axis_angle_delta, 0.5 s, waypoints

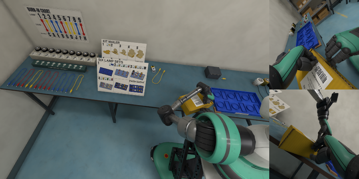R 342 -10 847, 76 9 -64, 64 8 76, 16, tips 15 32 124, 21 63 126, 4 62 125, -12 62 122, -28 64 109. L 412 -25 888, 1 -1 -100, -11 99 -1, 0, tips 13 -49 121, 21 -49 125, 3 -50 125, -12 -51 122, -28 -53 109. Base. Camera -142 528 1746, 58 2 -82, 10 -99 5

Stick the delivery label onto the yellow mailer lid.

right position: 0.0 0.0 0.0; gripper: 1.5; thumb: 0.0 0.0 0.0; index: 0.0 -0.1 -0.1; middle: 0.0 0.1 0.0; ring: 0.0 0.0 0.0; little: 0.1 0.0 0.0
left position: -0.8 2.9 -0.5; rotation: 0.50 0.86 -0.12 0.6; thumb: 0.6 -2.2 -1.1; index: -0.3 1.8 -0.8; middle: 0.2 0.9 -0.4; ring: 0.0 0.4 0.0; little: 0.0 0.4 0.0
base: 0.0 0.0 0.0
